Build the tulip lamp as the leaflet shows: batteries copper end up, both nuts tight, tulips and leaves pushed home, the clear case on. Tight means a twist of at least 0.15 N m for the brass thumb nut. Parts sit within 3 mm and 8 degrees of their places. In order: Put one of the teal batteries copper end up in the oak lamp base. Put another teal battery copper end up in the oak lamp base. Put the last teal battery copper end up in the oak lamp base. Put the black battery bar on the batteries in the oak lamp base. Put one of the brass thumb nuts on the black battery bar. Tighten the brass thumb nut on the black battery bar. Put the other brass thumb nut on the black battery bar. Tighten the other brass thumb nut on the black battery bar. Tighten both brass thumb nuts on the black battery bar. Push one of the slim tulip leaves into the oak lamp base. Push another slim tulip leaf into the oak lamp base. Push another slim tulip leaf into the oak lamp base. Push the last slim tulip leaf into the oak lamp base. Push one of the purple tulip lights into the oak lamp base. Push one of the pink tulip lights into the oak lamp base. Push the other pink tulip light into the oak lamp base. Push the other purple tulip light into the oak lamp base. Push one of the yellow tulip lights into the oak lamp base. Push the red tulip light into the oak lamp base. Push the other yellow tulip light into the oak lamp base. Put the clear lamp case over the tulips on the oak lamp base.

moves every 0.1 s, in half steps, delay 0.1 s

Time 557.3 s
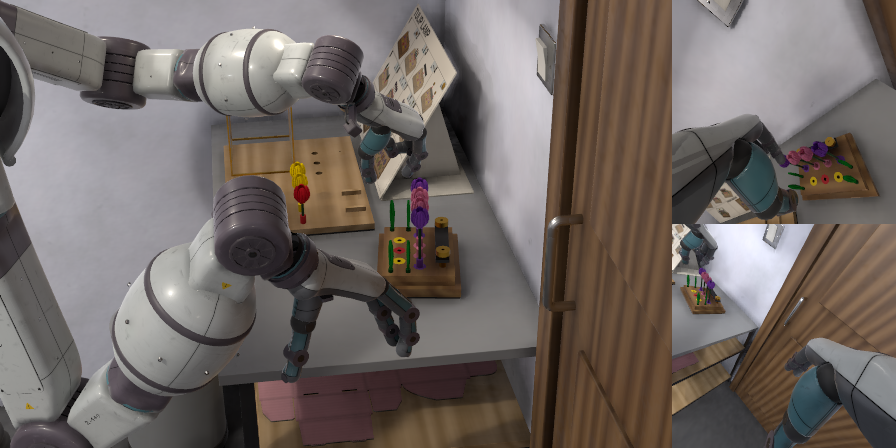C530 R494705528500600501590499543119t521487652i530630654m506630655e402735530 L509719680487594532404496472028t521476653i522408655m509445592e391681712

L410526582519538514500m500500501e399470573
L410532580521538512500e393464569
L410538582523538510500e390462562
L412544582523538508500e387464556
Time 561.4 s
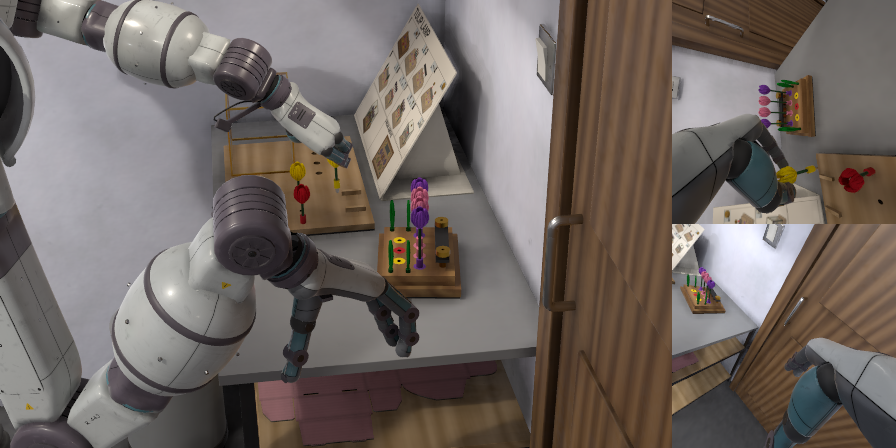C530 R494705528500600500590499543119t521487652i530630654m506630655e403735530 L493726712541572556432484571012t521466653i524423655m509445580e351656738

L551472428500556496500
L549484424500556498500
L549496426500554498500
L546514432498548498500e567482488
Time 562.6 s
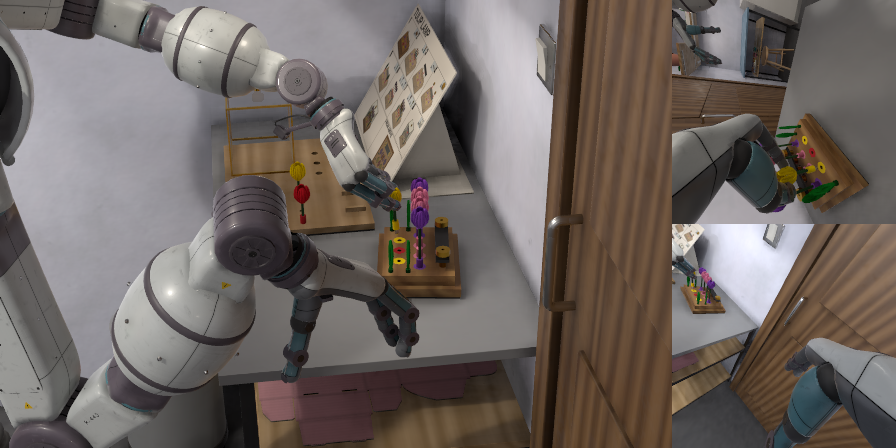C530 R493705528500600501590499543119t521487652i530630654m506630655e402735530 L514735687570569516492485599012t521466653i524423655m509445580e374656732

hold
hold
hold
hold
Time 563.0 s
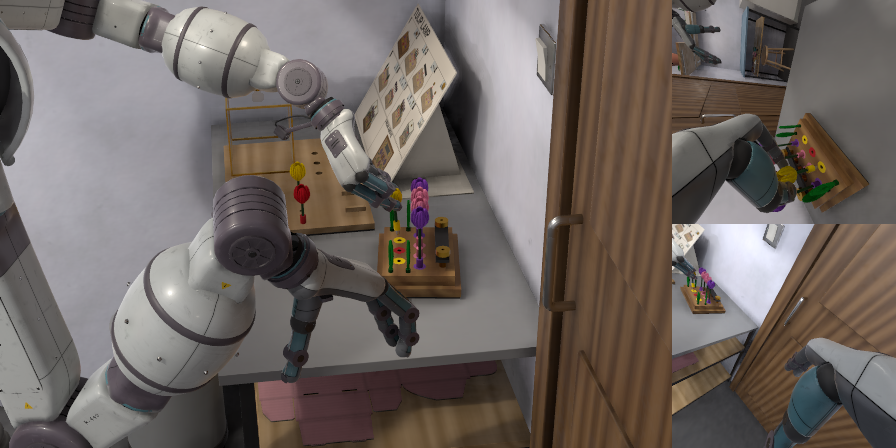C530 R494705528500600501590499543119t521487652i530630654m506630655e402735530 L515735687570569516492485599012t522465653i524422655m509444579e374656732

L500500500
L500504500
L502508498502500500500
L502512498502500498500
L504510498502500498500
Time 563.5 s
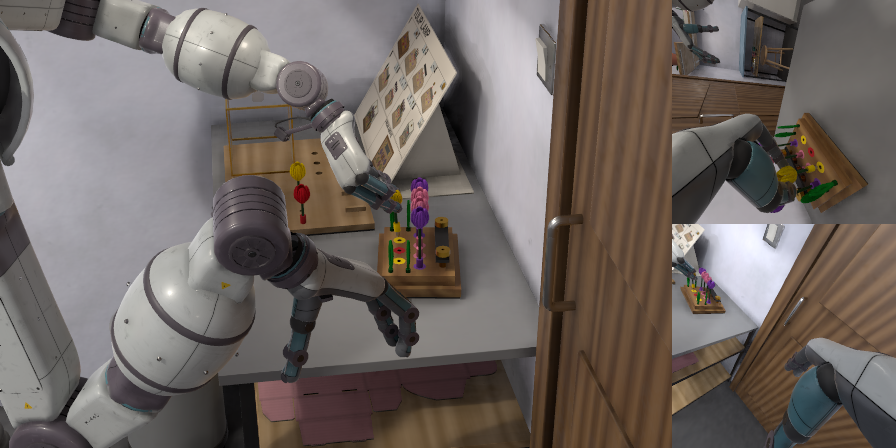C530 R494705528500600501590499543119t521487652i530630654m506630655e402735530 L515737687571569517492484598012t522465653i524422655m509444579e375657732

L502510500
L500508500
L500508500500500504500
L504508500501500506500
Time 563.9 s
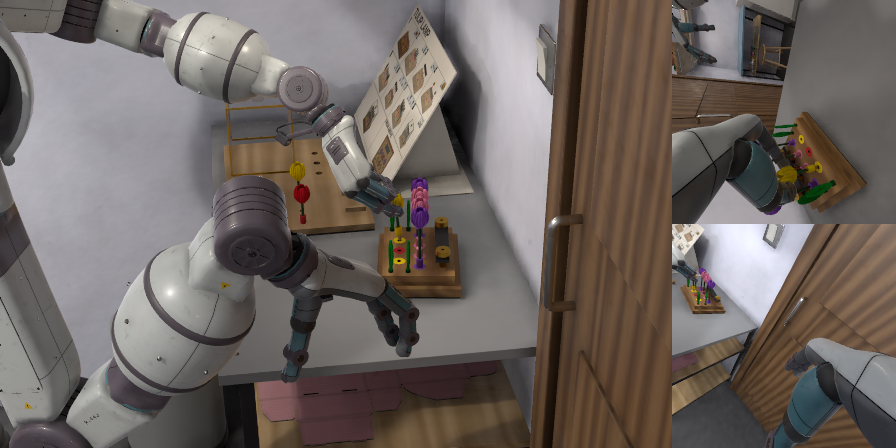C530 R494705528500600501590499543119t521487652i530630654m506630655e402735530 L515739687570569517492484598012t522465653i524422655m509444579e375658731

L510506501501500508500t500491498i501510497
L510510499501500510500
L506508499501500508500
L504508500
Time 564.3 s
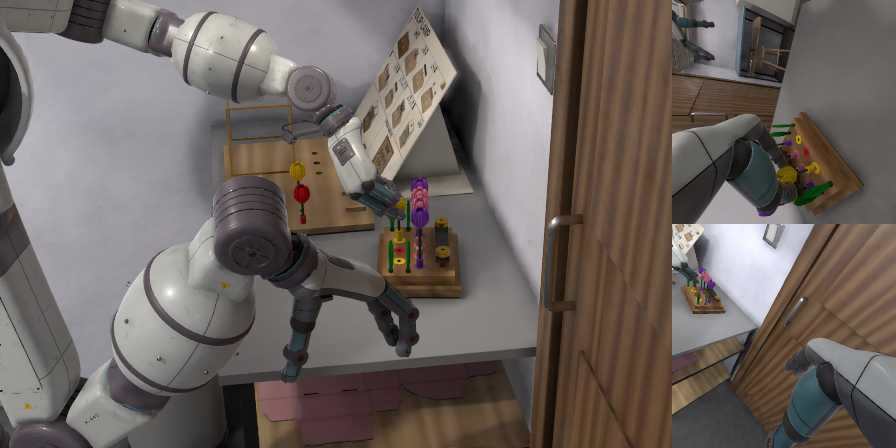C530 R494705528500600500590499543119t521487652i530630654m506630655e402735530 L517740687566573518493482598012t522465653i523422655m509444579e380657730

L500508500500500502500
hold
L500502500
L500504500
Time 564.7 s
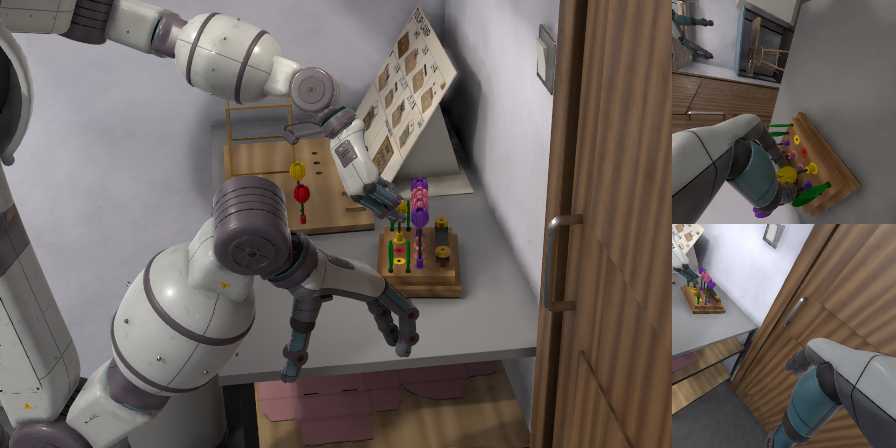C530 R494705528500600501590499543119t521487652i530630654m506630655e402735530 L517741687566573518493482598012t522465653i523422655m509444579e380658729

hold
hold
L500500500
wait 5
L498502500t501494499i501506499
Lt500499500i500502500
Lt500501500i500499500
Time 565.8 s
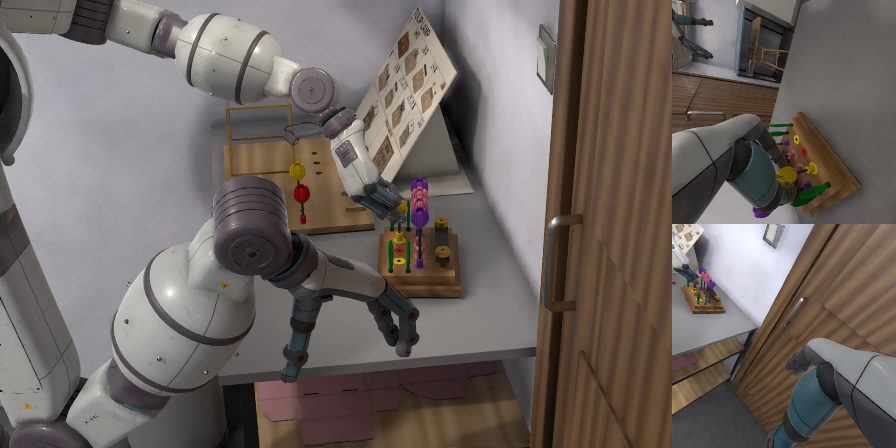C530 R494705528500600501590499543119t521487652i530630654m506630655e402735530 L517742687566573518493482598012t521466653i523422655m509444579e380658729

L498498500
L492490497t501501500i500499500
L484480497i500499500
L474470494t501503500i500496500
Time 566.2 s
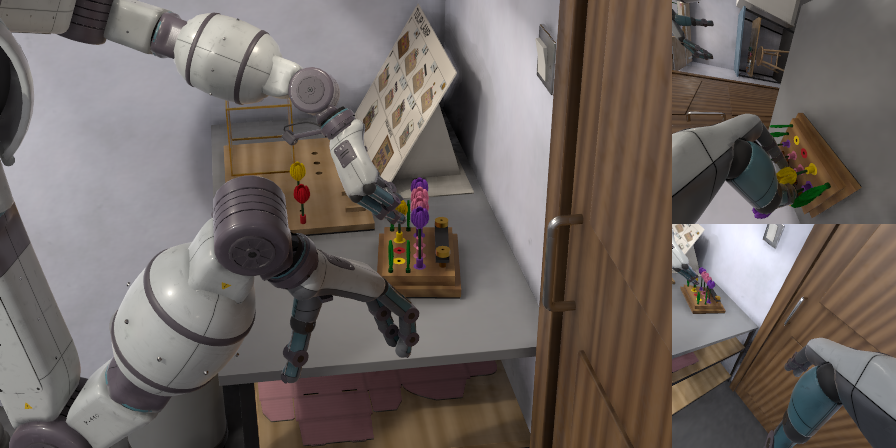C530 R494705528500600501590499543119t521487652i530630654m506630655e402735530 L516740687566573518493483598015t521468654i523421655m509444579e378657730

L464466495498498498500t500507499i499491499m500502504
L453464506497492494500t500509500i499489500m500501504
L442464525495488490500i499491500m500500507
L426472546493484485500t500503500i499495500m500500508e399476533
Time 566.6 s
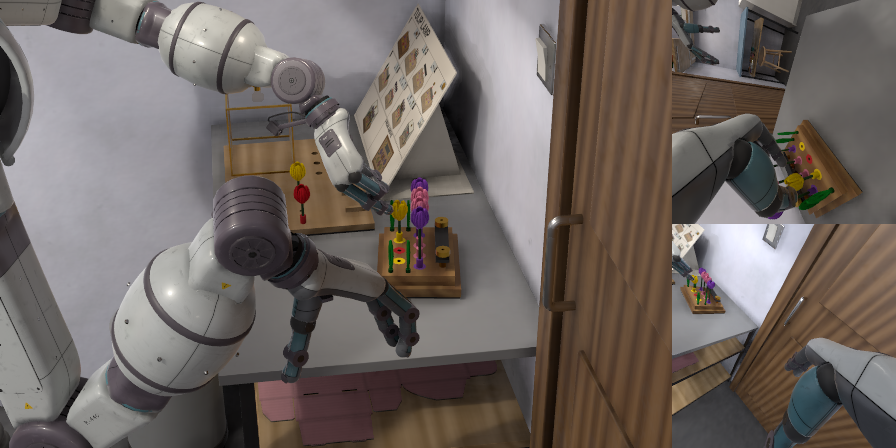C530 R494705527500600501590499543119t521487652i530630654m506630655e402735530 L508733687567572519489484598026t521475653i522411655m509445582e367652736

L412486562494480481500m500500508e381478531
L404500568494476477500t500499500m500501506e373482525
L402510561494474475500m500500504
L422512543496480480500
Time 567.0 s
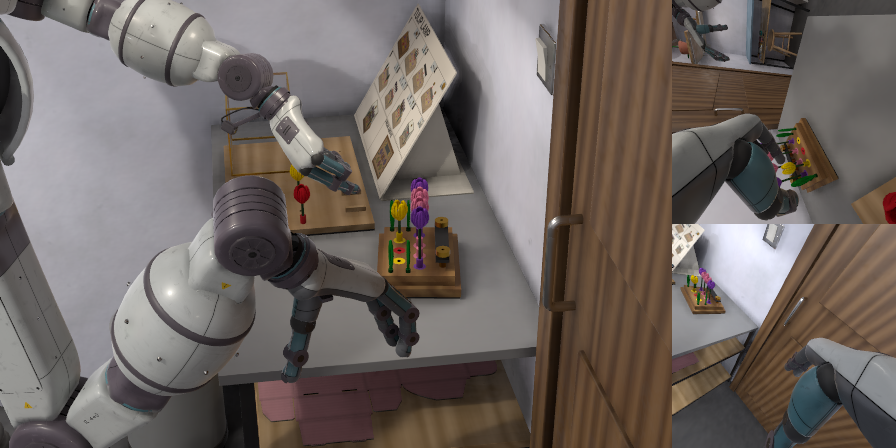C530 R493705528500600501590499543119t521487652i530630654m506630655e402735530 L489731700573563528472490595029t521476653i522408655m509446591e342648741

L448512523499488486500
L465512513501490490500
L467512513501492490500e445532487
L465512515499492490500e447528487
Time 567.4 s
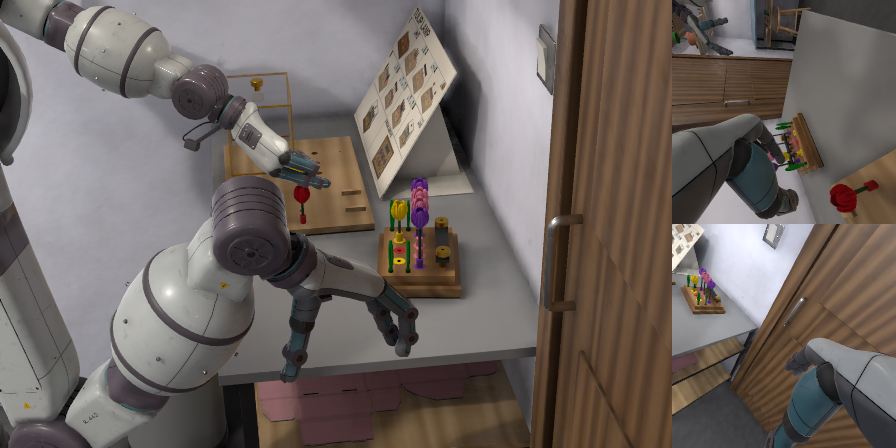C530 R494705527500600501590499543119t521487652i530630654m506630655e402735530 L478733705575556535461495592029t521476653i522408655m509445593e328653739

L467508515499492490500e445532483
L465516513501492492500e444542479
L467514513501492492500e444544475
L465520511501492492500e444546471
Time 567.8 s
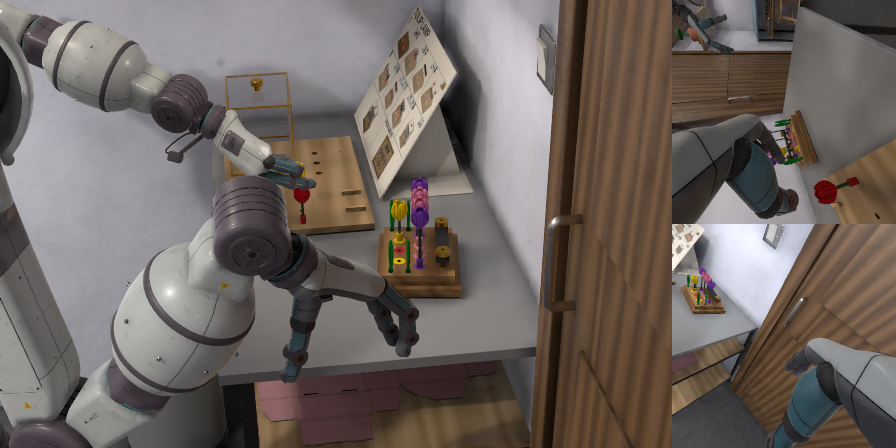C530 R493705528501600501590499543119t521487652i530630654m506630655e402735530 L471734708577551539456497590029t521476653i522408655m509445593e317660735

L467518509503492492500e445548467
L471526511503492492500e451552465
L479538514501490492500e459560460
L492540517501492492500e475560462
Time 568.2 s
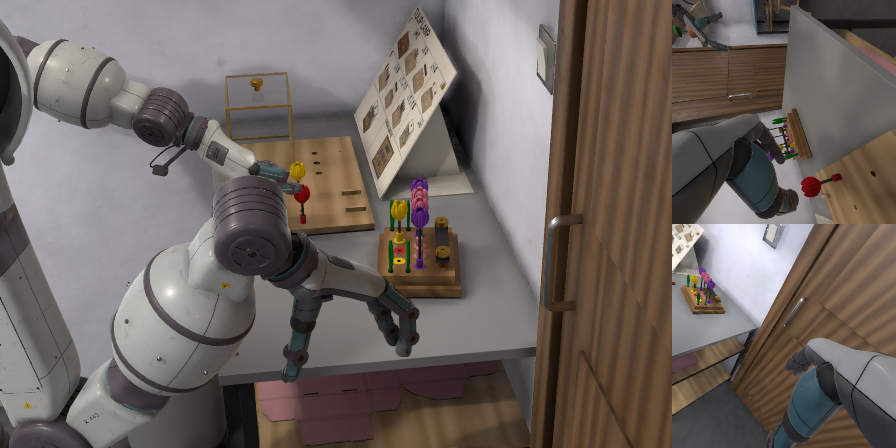C530 R493705527500600501590499543119t521487652i530630654m506630655e402735530 L465739711577547543451499587029t521476653i522408655m509445593e307670729

L509530515503494494500e494546473
L515522511
L513508507
hold
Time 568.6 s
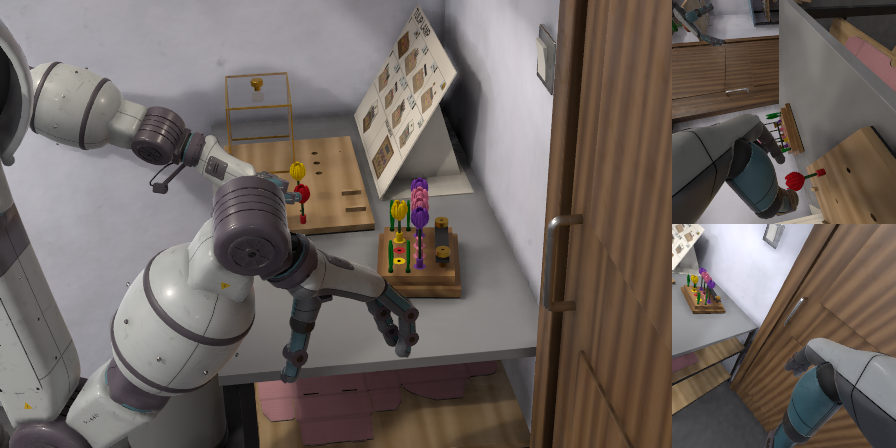C530 R494705528500600501590499543119t521487652i530630654m506630655e402735530 L466745714577544546448500586029t521476653i522408655m509445593e308676726

L500502500
hold
hold
hold
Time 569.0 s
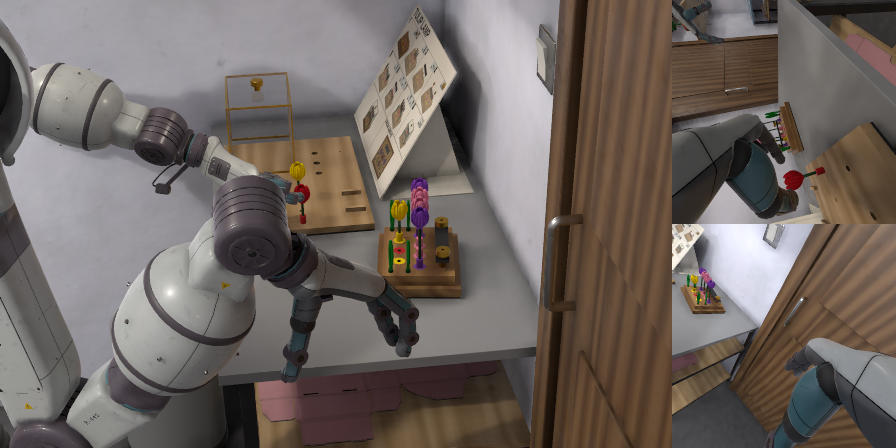C530 R493705528500600501590499543119t521487652i530630654m506630655e402735530 L466745714577544547448500586029t521476653i522408655m509445593e308676726

L508504503t500496500i500504500
L517508508t500495500i501506500
L523510512500500498500t500495500
L523510512t500495500i501506500
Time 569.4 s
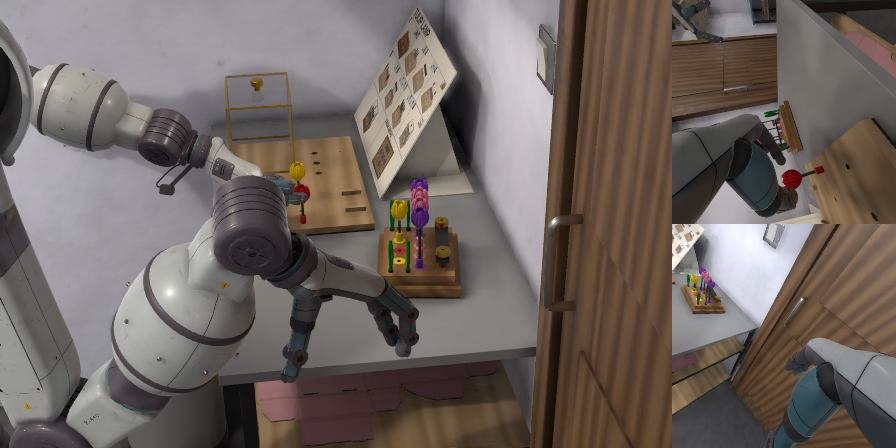C530 R494705528500600501590499543119t521487652i530630654m506630655e402735530 L469746716577544547448500585022t522471653i522413655m509445593e311677726

L517510508t500496500i501505500
L511506507t500496500i501505500
Lt499496500i500505500
Lt500495500i500505500
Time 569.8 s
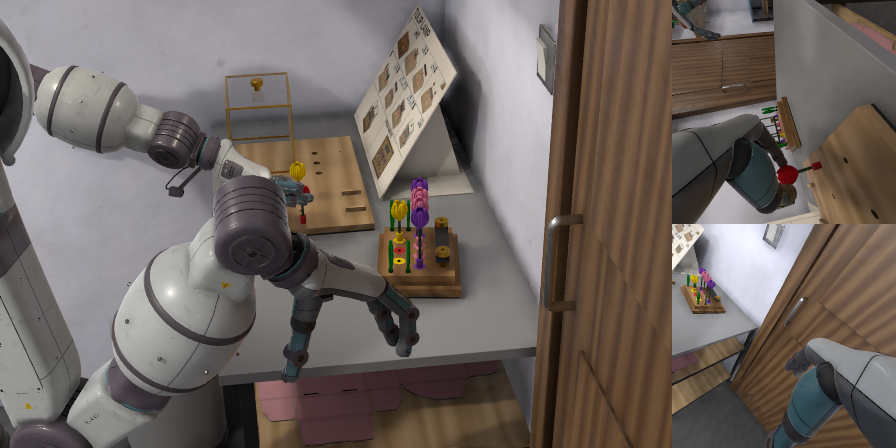C530 R494705528500600500590499543119t521487652i530630654m506630655e402735530 L472748717577543547448500586015t522467653i523419655m509445593e314677726

L500500500t500495500i500505500
Lt500498499i500503499
Lt501495498i501506498m500500498
L500498500t501491497i502509497m500501496
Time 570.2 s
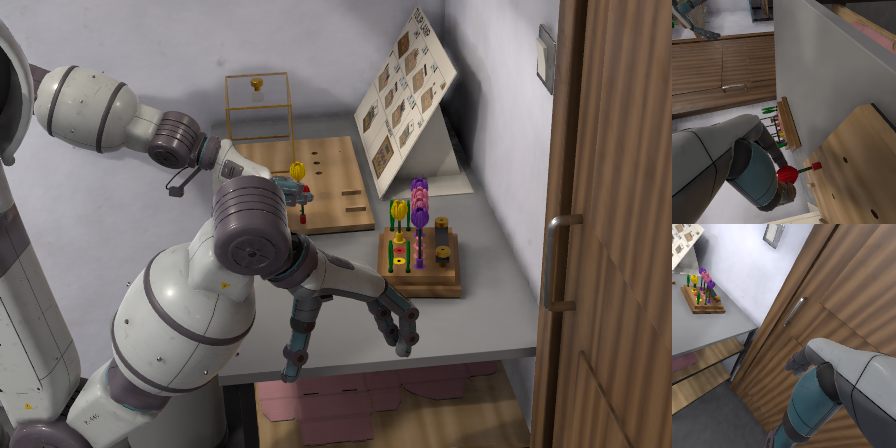C530 R494705528500600501590499543119t521487652i530630654m506630655e402735530 L472748717577543547448500586013t521466653i523420655m509445592e314677726

L500488500
L500474500t500490498m500500496
L497462494500498500500m500500496
L495456486500496500500m500500496
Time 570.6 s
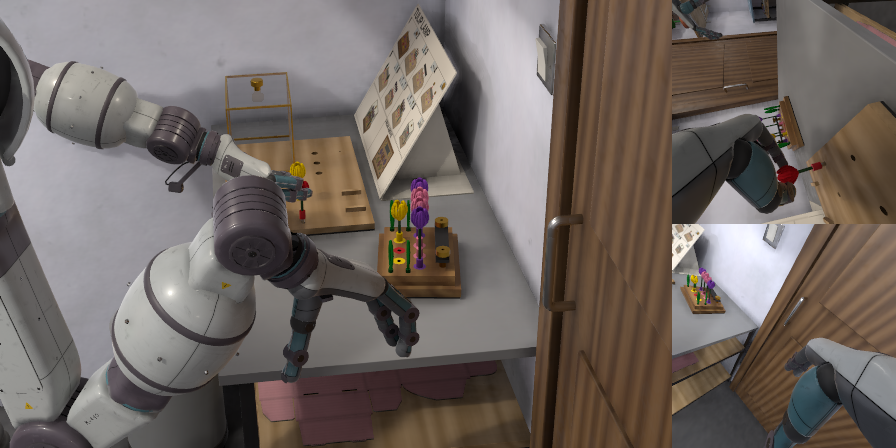C530 R494705528500600501590499543119t521487652i530630654m506630655e402735530 L472743717577543547448500585011t521465653i524421655m509446587e313675727

L510454473500496500500t502491498m500500496
L535452465500494498500
L562456453498490496500m500500496e534576459
L580464441498488496500e554604439
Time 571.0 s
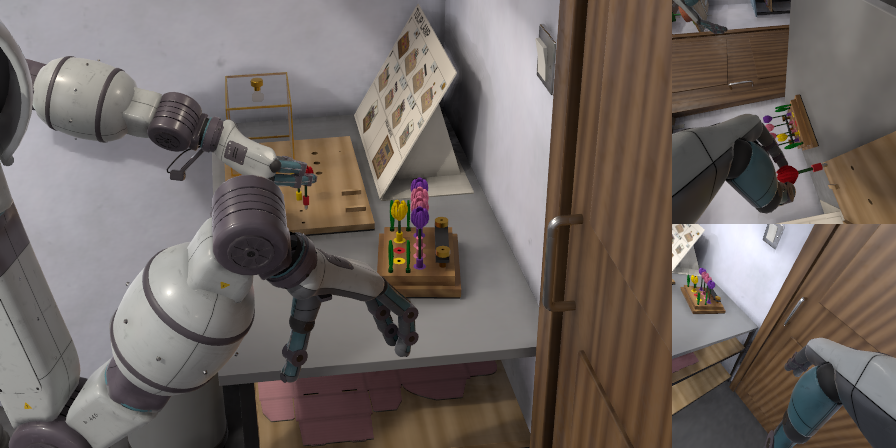C530 R493705528500600501590499543119t521487652i530630654m506630655e402735530 L478733710575543550444502583011t521465653i524421655m509446583e315683723

L591470428498486496500m500500497e572618418
L596472418500484496500m500499498e585624401
L593480408501482494500e593622384
L585492405501482494500e590612376
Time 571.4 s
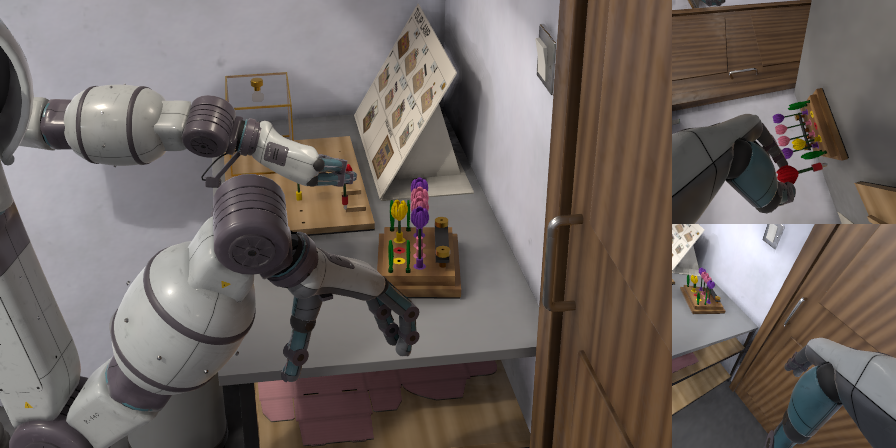C530 R493705528500600500590500543119t521487652i530630654m506630655e402735530 L497729694571542557436504576012t521465653i524421655m509445580e332707705

L576498412501484494500e581592377
L565510424500488496500e570572388
L551524446500492498500e552550410
L541532470500494498500e538532433
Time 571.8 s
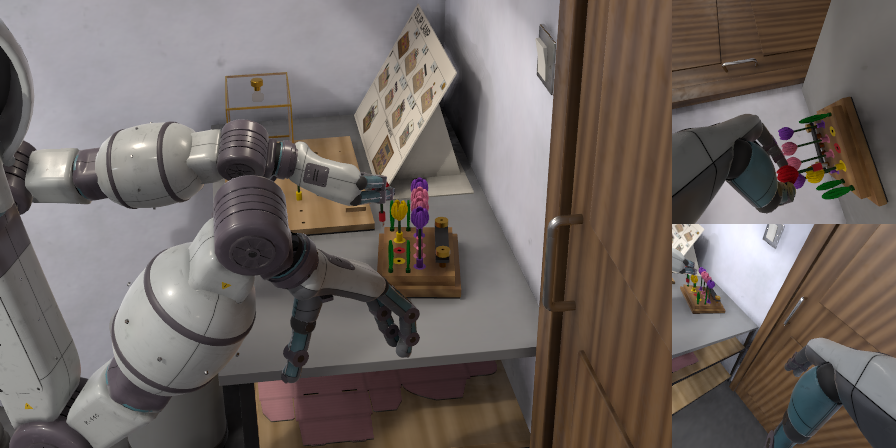C530 R494705527500600500590499543119t521487652i530630654m506630655e402735530 L511730679566540563429506570012t521465653i524421655m509445579e347722683

L527532490500496498500
L514530499
L504522502
hold
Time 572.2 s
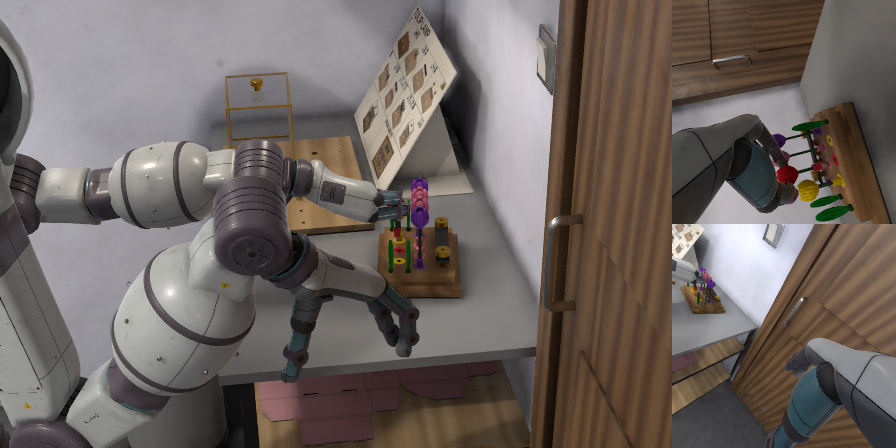C530 R494705528500600500590499543119t521487652i530630654m506630655e402735530 L515736678565539565428506569012t521465653i524421655m509445579e350724677

L500502500
hold
hold
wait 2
L500502500500500498500
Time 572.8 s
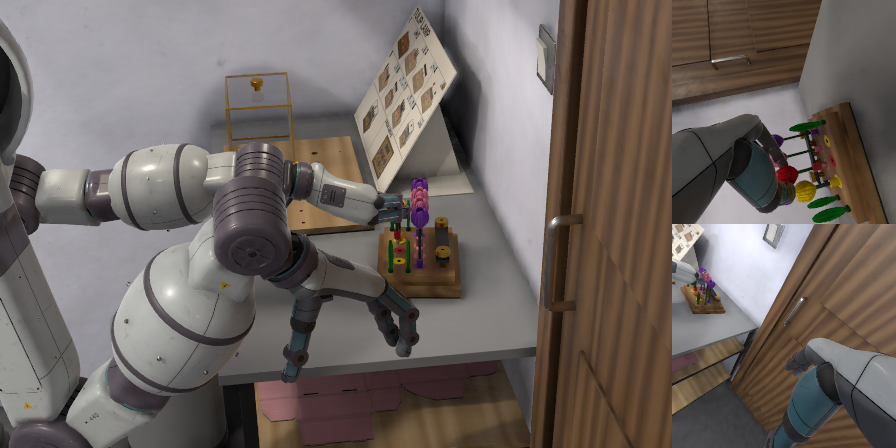C530 R494705528500600501590499543119t521487652i530630654m506630655e402735530 L515736678566539565428506569012t521465653i524421655m509445579e350724677

L500506500498500496500
L498512498498500496500
L498512498499500494500
L500510498
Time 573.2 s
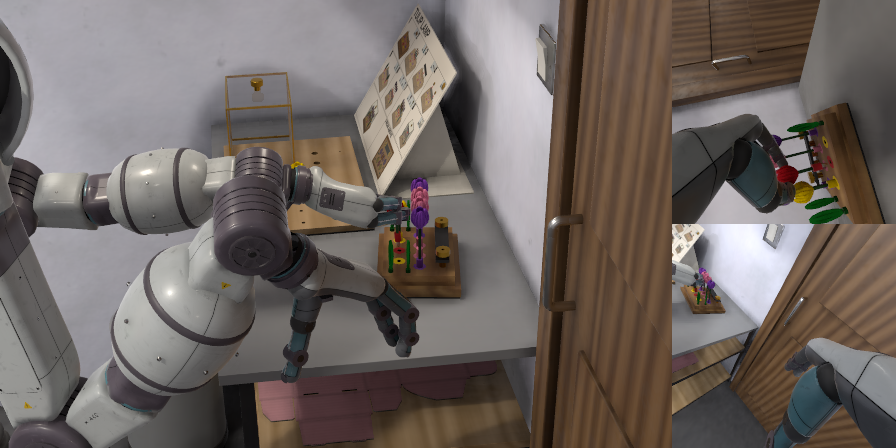C530 R494705528500600501590499543119t521487652i530630654m506630655e402735530 L514738677567538564428509569012t521465653i524421655m509445579e348725675

L500508500
L502506500
L504510500500500504500t503491498i500508498m500499499
L506510499499500508500
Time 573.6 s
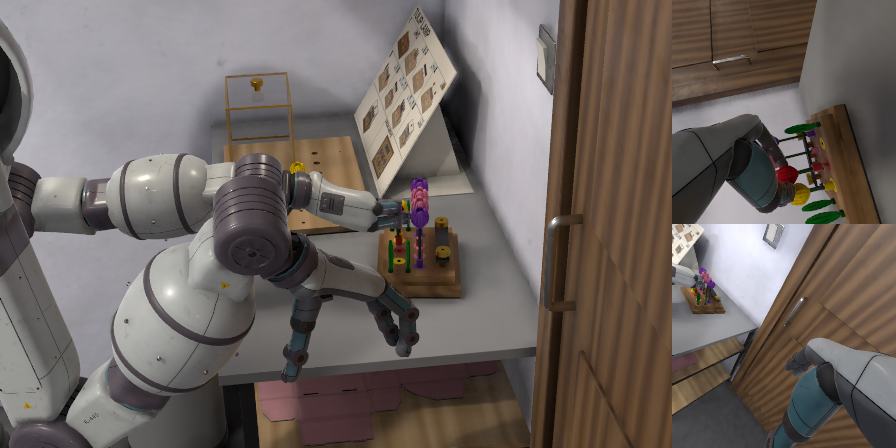C530 R494705528500600501590499543119t521487652i530630654m506630655e402735530 L515740677567538564428509569012t521465653i524421655m509445579e348726674

L506508501501500510500
L506508499501500510500
L506506501499500506500
L504506500
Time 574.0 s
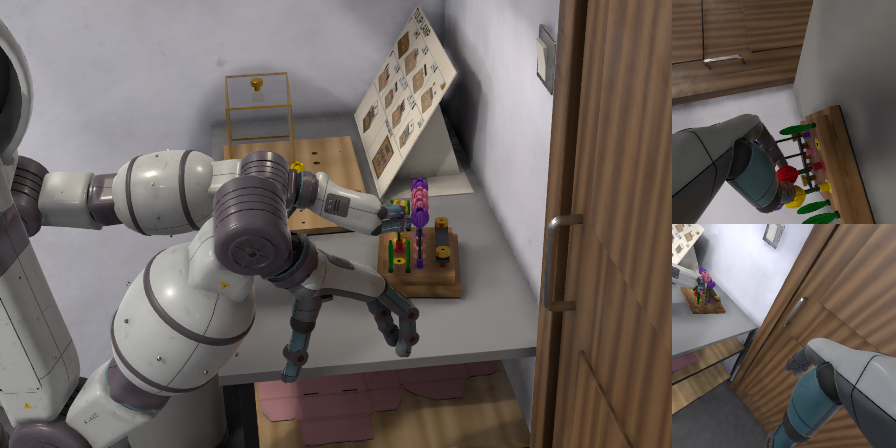C530 R494705528500600501590499543119t521487652i530630654m506630655e402735530 L516741677564542564428505569012t522465653i523421655m509444579e351724676

L500508498
L500504498
L500504500
hold
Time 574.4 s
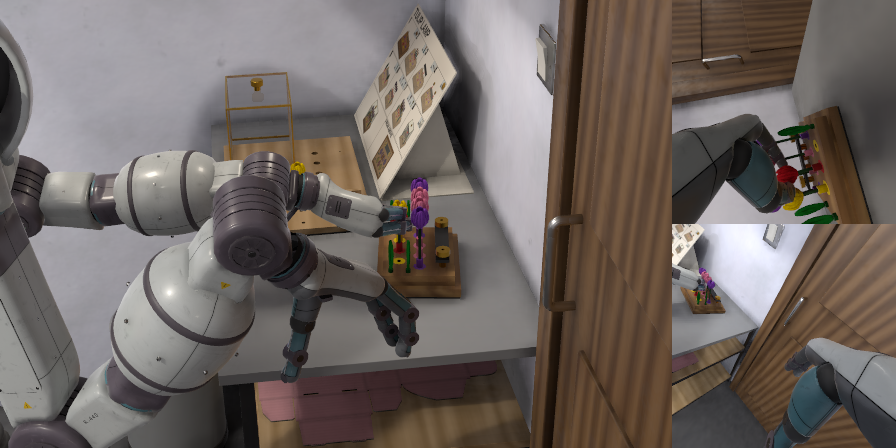C530 R493705528500600501590499543119t521487652i530630654m506630655e402735530 L516742677564542564428505569012t521465653i523421655m509444579e351724676

hold
L500504500t502494499i501505499
Lt500499500i500501500
Lt500501500i500499500
L500502500
L495496493t501501500i500499500
L485490485t501501500i500499500
L476482478t501504500i500497500
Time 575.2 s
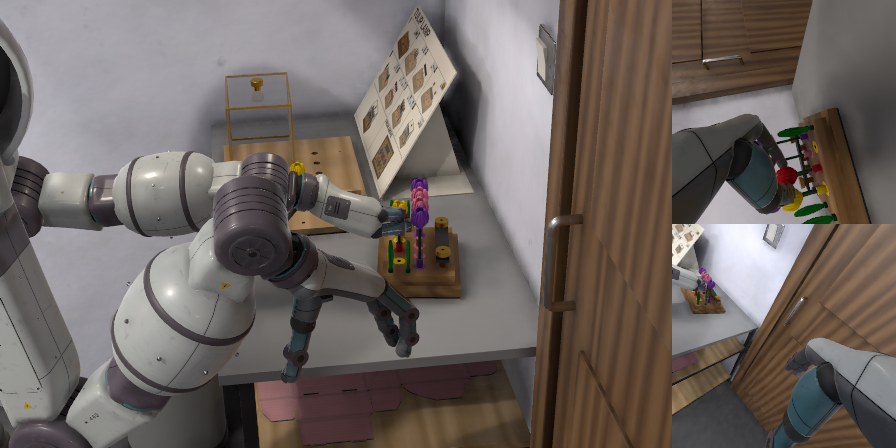C530 R494705528500600501590499543119t521487652i530630654m506630655e402735530 L515742676564542564428505569015t521467653i523419655m509444579e350725675

L470476477500500502500t500507500i499492500m500501506
L467468491498500502500t500508500i499490500m500500507
L465468511496500502500m500500507
L460472541496502504500m499500507
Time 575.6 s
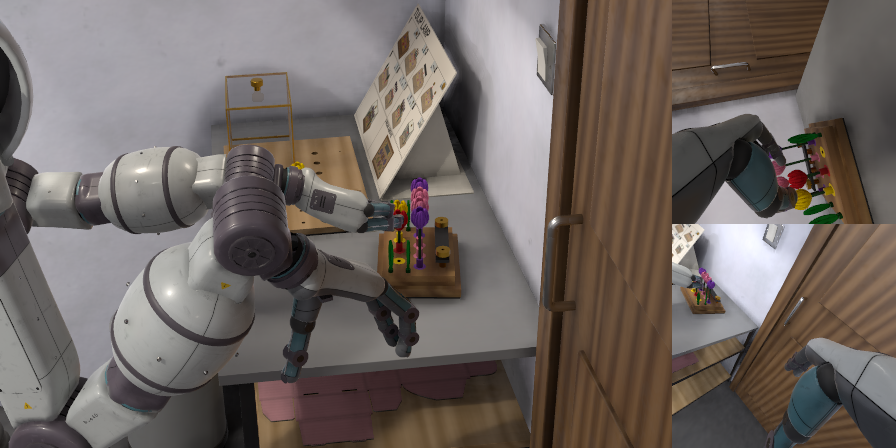C530 R494705527500600501590499543119t521487652i530630654m506630655e402735530 L508736674564544564428505569027t521474653i522409655m509444585e345724678

L456474564494502503500m499501506
L450480590491504505500t500501500m500501506
L441486601490504505500m500500502
L436488609487504507500m500500502
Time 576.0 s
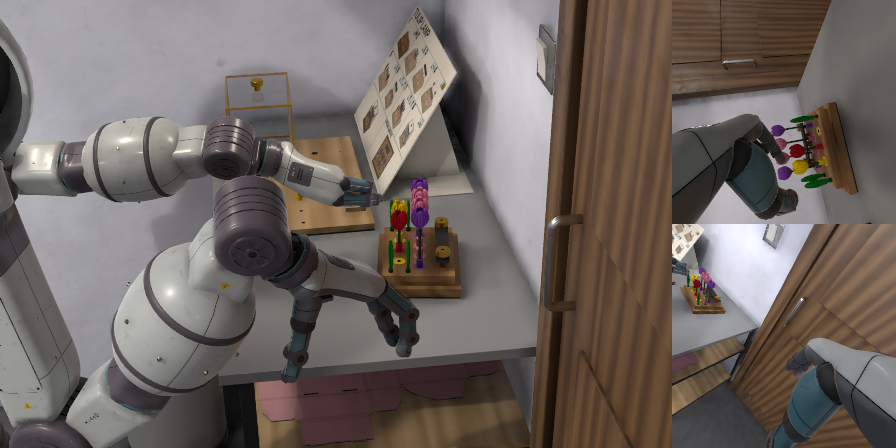C530 R494705528500600501590499543119t521487652i530630654m506630655e402735530 L497732690564549560429506570028t521475653i522408655m509445592e334713697

L432496608487506507500
L430498610487506507500e429390602
L424504606485504507500
L423508601485504507500
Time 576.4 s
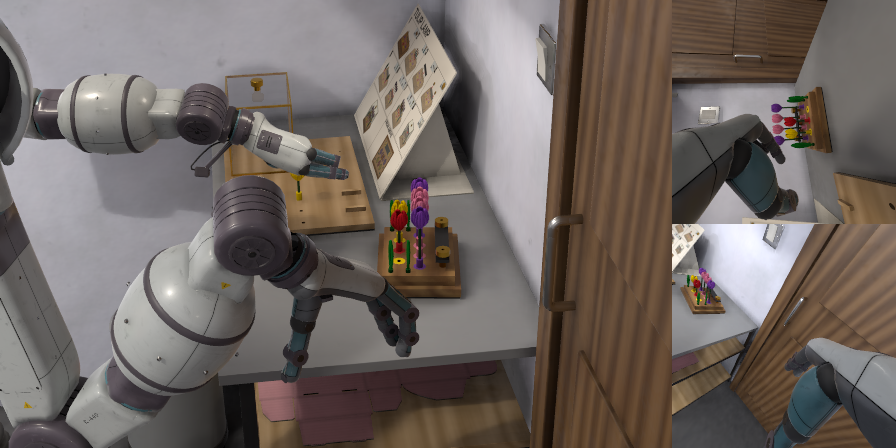C530 R494705528500600501590499543119t521487652i530630654m506630655e402735530 L482731712563557553431510572029t521476653i522408655m508445593e319692717

L423514597487506507500
L427518592489506507500
L437524579491504507500
L457526558
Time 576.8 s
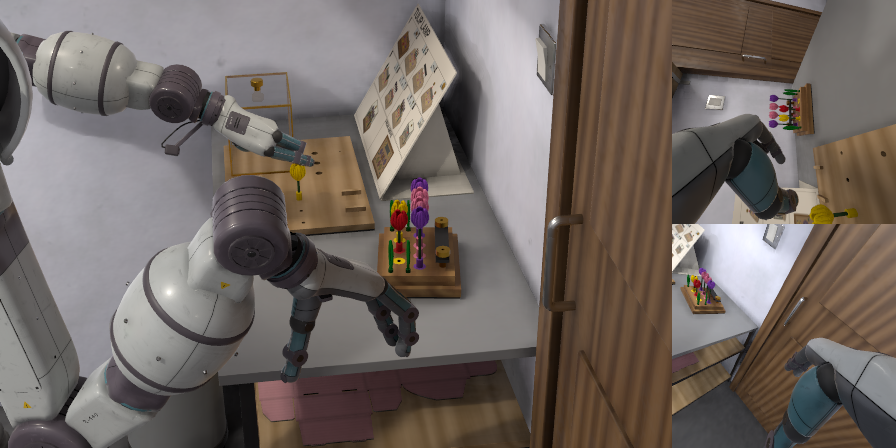C530 R493705528500600501590499543119t521487652i530630654m506630655e402735530 L467735729562564546433513573029t521476653i522408655m508445593e311663733

L479524536496500502500
L490522523496500502500
L494520522
L500522520498500502500
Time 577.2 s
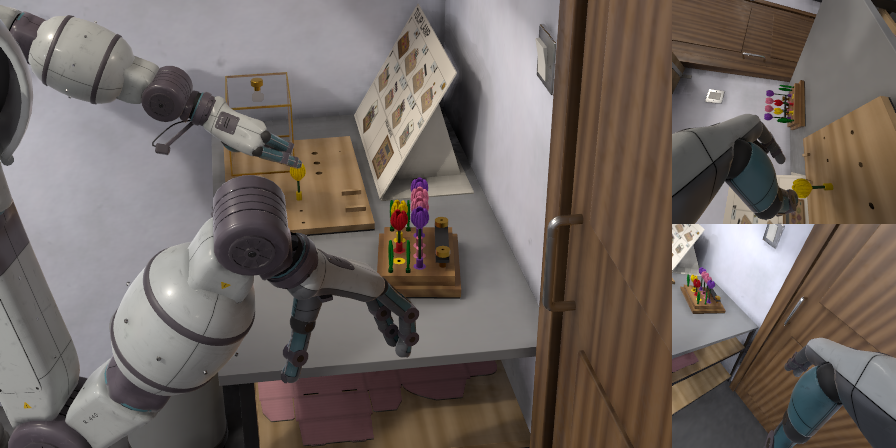C530 R494705528500600500590499543119t521487652i530630654m506630655e402735530 L464739736562565544433514573029t521476653i522408655m508445593e313654737

L507524515
L509514509
L506508503500502502500
hold
